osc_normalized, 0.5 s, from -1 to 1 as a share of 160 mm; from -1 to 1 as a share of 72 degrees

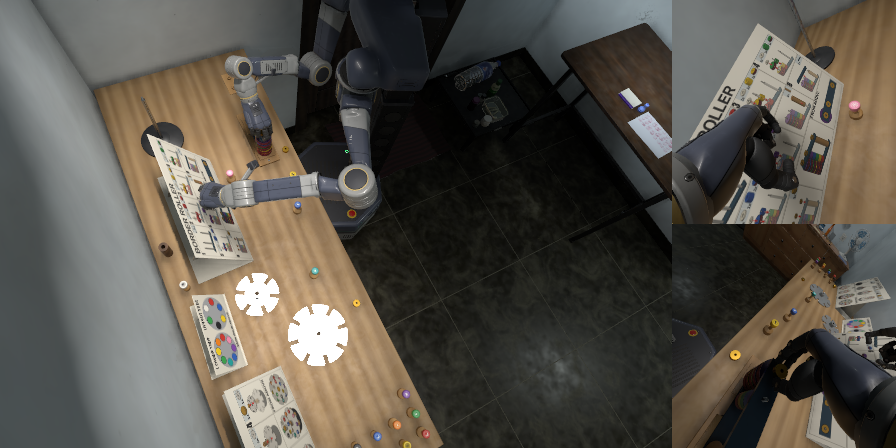R 348 143 138, 0 0 -100, -46 89 0, 19, tips 15 28 125, 24 62 126, 6 63 126, -9 41 66, -21 39 59. L 481 422 174, -1 -2 -100, -91 42 0, 28, tips 16 -17 107, 16 -77 108, 7 -43 74, -10 -40 66, -21 -39 59. Base. Camera 304 948 1393, -14 -34 -93, -99 6 13

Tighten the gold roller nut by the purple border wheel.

[-0.010, -0.005, -0.008, -0.001, -0.006, -0.717, 0.96, 0.011, 0.049, -0.013, -0.005, -0.024, -0.010, 0.002, -0.029, -0.010, -0.006, 0.000, -0.032, 0.004, 0.007, -0.029, -0.002, -0.002, 0.002, 0.000, 0.000, 0.000, 0.41, 0.000, 0.000, 0.000, 0.000, 0.000, 0.000, 0.000, 0.000, 0.000, 0.000, 0.000, 0.000, 0.000, 0.000, 0.000, 0.000, 0.000, 0.000]
